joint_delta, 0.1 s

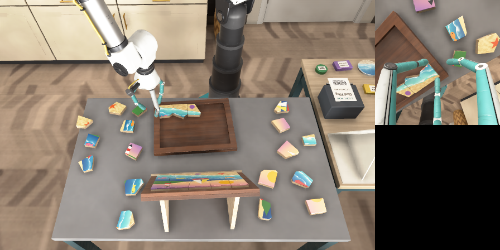R joints -5 121 -60 128 -103 21 37, 136 -460 883, -1 1 -100, -99 12 1, 53, tips 0 -33 199, 28 16 199, -29 16 199. Torso joints 450. Base. Camera 766 -687 1734, -48 29 -83, 53 85 -2

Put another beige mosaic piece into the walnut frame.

R534524362443705403174502t500499500i501501500m499500500 B500500500
